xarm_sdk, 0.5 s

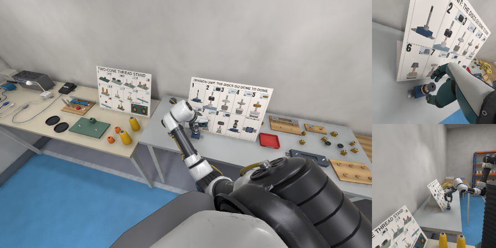R 433 -348 92, 1 0 -100, 9 -100 0, 42, tips 15 19 124, 24 76 125, 6 75 126, -10 40 66, -21 39 60. Base. Head -32 50. Camera 57 -44 688, 54 -34 -77, -53 -85 0
arm.set_servo_cartesian([432.5, -348.3, 92.1, -179.9, -0.4, 5.4])
arm.set_gripper_position(371)
arm.move_thumb(14.7, 18.6, 124.1)
arm.move_index(24.0, 75.7, 125.2)
arm.move_middle(6.2, 75.3, 125.5)
arm.move_ring(-9.8, 39.8, 66.0)
arm.move_little(-20.9, 39.3, 59.6)
base.move(0.0, 0.0, 0.0)
head.move(-32.1, 50.0)

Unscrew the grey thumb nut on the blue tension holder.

arm.set_servo_cartesian([433.5, -346.8, 91.4, -180.3, -0.2, -11.0])
arm.set_gripper_position(374)
arm.move_thumb(14.6, 18.7, 124.1)
arm.move_index(24.0, 75.6, 124.8)
arm.move_middle(6.2, 75.2, 125.6)
arm.move_ring(-9.8, 40.4, 65.4)
arm.move_little(-20.7, 39.3, 59.7)
